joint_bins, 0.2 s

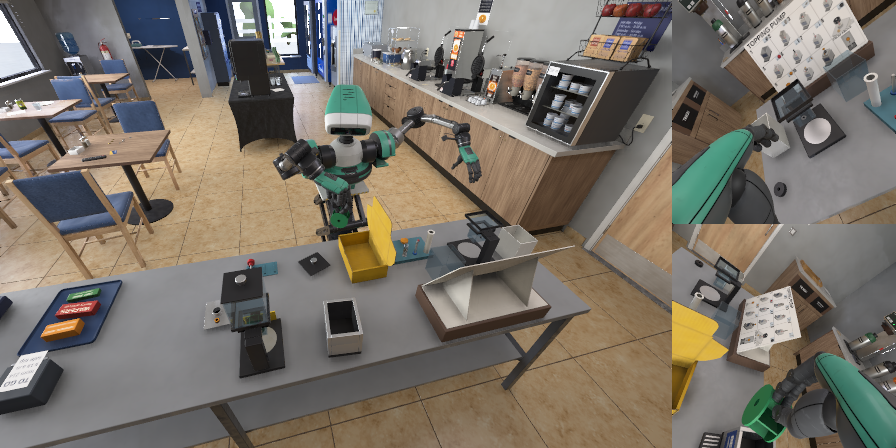R joints 118 29 -67 37 104 -90 -49, 648 -237 440, 17 4 -98, 47 88 12, 0, tips 15 41 124, 24 55 126, 7 54 125, -10 42 56, -22 42 51. L joints 64 127 -47 115 116 -57 -4, 360 498 295, 0 0 -100, -100 0 0, 96, tips 15 26 115, 21 -118 116, 4 -119 117, -12 -120 113, -29 -116 93. Torso joints 229. Base. Camera 1355 -474 963, -75 24 -61, 31 95 -1

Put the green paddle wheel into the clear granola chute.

128 129 128 130 128 128 129 1 127 128 129 128 128 128 128 128 128 128 128 128 128 128 128 129 129 128 128 128 128 128 255 128 128 128 128 128 128 128 128 128 128 128 128 128 128 128 128 125 160 137
